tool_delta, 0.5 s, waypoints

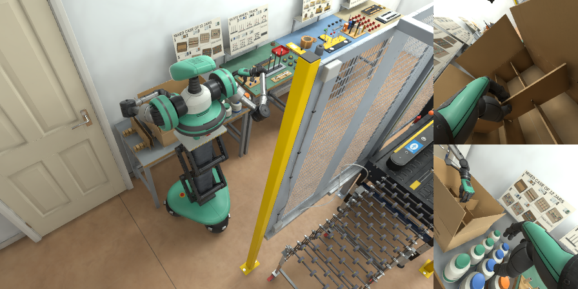R 165 1423 1747, -31 94 16, -82 -35 46, 65, tips 15 7 124, 24 87 125, 6 87 125, -10 40 66, -21 39 60. L -274 1595 1664, 9 99 4, -79 10 -60, 0, tips 15 -40 124, 23 -53 125, 7 -54 125, -10 -43 56, -22 -42 51. Base. Camera 1765, 1 78 63, 100 -1 0

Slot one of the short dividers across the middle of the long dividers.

R500500500500500500501t500500500i500500500m500500500r500500500l500500500 L501504523500500501500t501488495i498507497m499505497r500500500l501501501
